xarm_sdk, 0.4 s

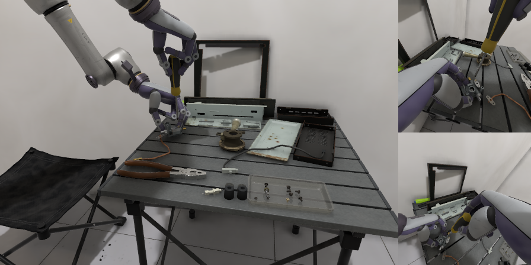R 585 15 196, 16 22 -96, 93 -37 7, 14, tips 13 36 136, 24 69 138, 5 64 137, -11 28 71. L 602 62 23, -30 -55 -78, -88 48 0, 30, tips 16 -29 136, 24 -73 137, 5 -78 137, -11 -28 70. Camera 145 -487 320, 66 63 -40, 69 -72 -1
right.set_servo_cartesian([584.6, 15.4, 195.6, 175.6, -15.0, 69.6])
right.set_gripper_position(113)
right.move_thumb(13.0, 36.0, 136.2)
right.move_index(24.0, 69.2, 138.2)
right.move_middle(5.5, 64.1, 137.1)
right.move_ring(-11.0, 27.6, 70.7)
left.set_servo_cartesian([601.9, 62.2, 23.3, 179.8, -38.7, -118.4])
left.set_gripper_position(244)
left.move_thumb(16.4, -28.9, 136.4)
left.move_index(24.4, -73.0, 137.4)
left.move_middle(5.5, -78.4, 137.3)
left.move_ring(-11.0, -28.0, 70.4)

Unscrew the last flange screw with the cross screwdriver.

right.set_servo_cartesian([583.0, 15.9, 195.5, 180.7, -15.7, 21.6])
right.set_gripper_position(0)
right.move_thumb(17.3, 58.2, 128.1)
right.move_index(23.1, 48.7, 130.4)
right.move_middle(5.5, 60.0, 135.3)
right.move_ring(-10.9, 28.0, 71.1)
left.set_servo_cartesian([599.8, 61.2, 18.0, 179.7, -38.5, -118.5])
left.set_gripper_position(123)
left.move_thumb(12.3, -45.3, 131.9)
left.move_index(25.4, -70.6, 136.2)
left.move_middle(4.5, -64.4, 132.3)
left.move_ring(-11.0, -28.5, 70.6)
